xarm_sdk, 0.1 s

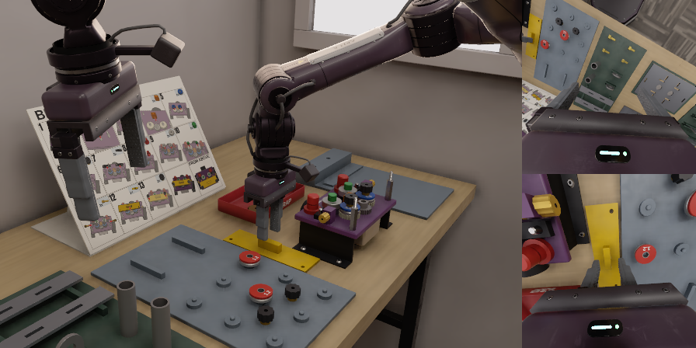R 586 -136 44, 0 -1 -100, 0 100 -1, 34. L 524 287 304, -4 -14 -99, -36 92 -11, 110. Base. Camera 85 652 541, 51 -77 -38, -82 -57 3
right.set_servo_cartesian([586.1, -136.1, 44.2, -179.6, -0.2, 179.8])
right.set_gripper_position(262)
left.set_servo_cartesian([523.7, 286.5, 303.7, -173.4, -5.0, -159.2])
left.set_gripper_position(850)
base.move(0.0, 0.0, 0.0)

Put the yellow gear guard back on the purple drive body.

right.set_servo_cartesian([586.0, -136.8, 41.4, -179.7, -0.1, 179.9])
left.set_servo_cartesian([523.3, 286.7, 303.8, -173.4, -5.0, -159.2])
